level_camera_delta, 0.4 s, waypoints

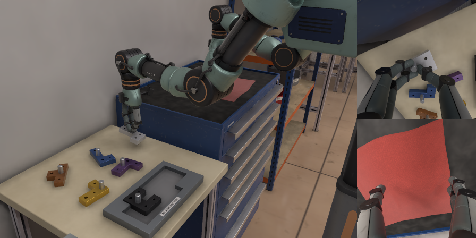R 166 383 1255, 0 100 0, -68 0 -74, 126, tips 0 -75 146, 12 74 147, -12 74 147. L -148 488 949, 0 100 0, 55 0 -84, 0, tips 0 7 145, 12 -13 147, -12 -3 144. Base. Camera 1416, 1 43 90, 100 -2 0

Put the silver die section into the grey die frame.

R500500500500500500500 L500485501500500500501t500487493i500516493m500504498 B500500500
